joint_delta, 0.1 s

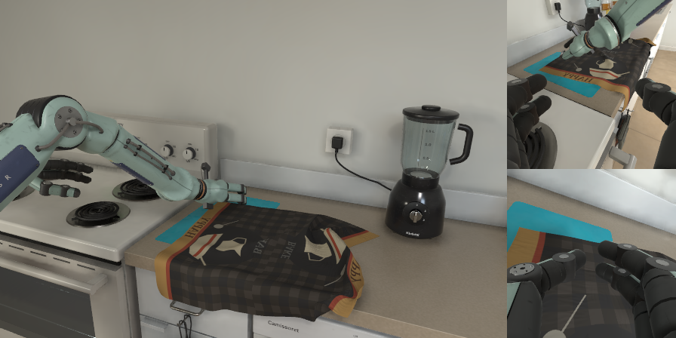R joints -13 59 -37 77 10 -19 82, 932 -368 74, 88 -22 -43, -8 -94 32, 12, tips 0 -18 177, 15 17 178, -15 16 178. L joints 39 51 65 125 3 -16 25, 609 -61 189, 51 -82 -27, -85 -53 0, 109, tips 0 67 177, 15 -65 178, -15 -65 179. Torso joints 486. Camera -138 -862 569, 88 35 -32, 38 -93 1

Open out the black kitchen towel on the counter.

R467569453464575473496499t500499499i500500500m500500500 L500500500500500500500501t500500500i500500500m500500500
